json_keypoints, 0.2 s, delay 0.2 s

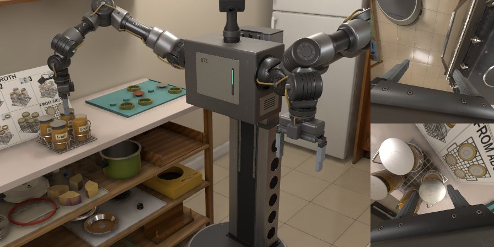R 454 -589 121, 0 0 -100, -46 -89 0, 72. L 375 510 228, 0 0 -100, 0 100 0, 110. Base. Camera 1330 1070 801, -63 -67 -39, -71 70 -4
{"right": {"points": [454.5, -588.6, 241.1, 475.5, -547.9, 121.0, 433.3, -629.7, 121.2]}, "left": {"points": [374.8, 510.0, 347.7, 374.7, 575.0, 227.7, 374.8, 445.0, 227.7]}, "base": [0.0, 0.0, 0.000]}

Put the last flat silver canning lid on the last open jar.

{"right": {"points": [451.3, -588.7, 258.1, 473.3, -546.4, 138.0, 429.2, -631.8, 138.3]}, "left": {"points": [374.7, 510.0, 347.8, 374.7, 574.9, 227.8, 374.7, 444.9, 227.8]}, "base": [0.0, 0.2, 0.000]}
